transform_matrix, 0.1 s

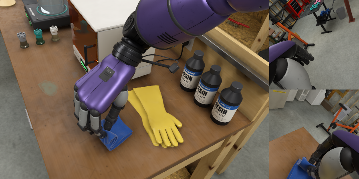R 599 -803 939, 2 3 -100, 49 87 3, 0, tips 29 73 215, 37 100 220, 7 96 218, -22 92 213, -48 96 191. L 768 -15 1038, 0 0 -100, -100 0 0, 168, tips 26 19 216, 37 -182 218, 7 -183 219, -22 -184 213, -49 -181 180. Camera 432 -368 1582, 13 -70 -70, -96 -26 8
right matrix: -0.871 0.492 0.021 0.599 0.492 0.870 0.027 -0.803 -0.005 0.034 -0.999 0.939; gripper: 0.000; thumb: 0.029 0.073 0.215; index: 0.037 0.100 0.220; middle: 0.007 0.096 0.218; ring: -0.022 0.092 0.213; little: -0.048 0.096 0.191
left matrix: 0.002 -1.000 0.000 0.768 -1.000 -0.002 0.000 -0.015 0.000 0.000 -1.000 1.038; gripper: 0.168; thumb: 0.026 0.019 0.216; index: 0.037 -0.182 0.218; middle: 0.007 -0.183 0.219; ring: -0.022 -0.184 0.213; little: -0.049 -0.181 0.180

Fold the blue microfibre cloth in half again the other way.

right matrix: -0.885 0.464 0.019 0.592 0.465 0.885 0.031 -0.811 -0.003 0.036 -0.999 0.938; thumb: 0.029 0.092 0.208; index: 0.035 0.081 0.213; middle: 0.007 0.090 0.215; ring: -0.022 0.093 0.213
